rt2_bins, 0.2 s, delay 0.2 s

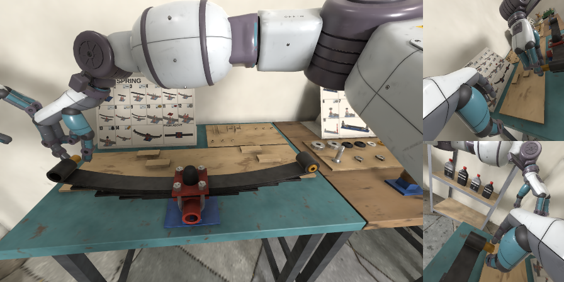R 626 311 151, -9 5 -99, 4 100 5, 15, tips 21 33 154, 23 83 155, 9 54 91. L 711 493 185, 17 -20 -97, -63 73 -26, 57, tips 21 -19 153, 30 -97 155, 6 -96 155. Base. Head -4 31. Camera 271 -6 391, 85 -6 -52, -7 -100 0

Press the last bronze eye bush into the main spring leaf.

0 126 128 128 128 128 128 223 128 128 128 128 128 128 128 128 128 128 128 128 128 128 128 134 128 128 128 128 128 128 128 128 128 128 128 128 128 128
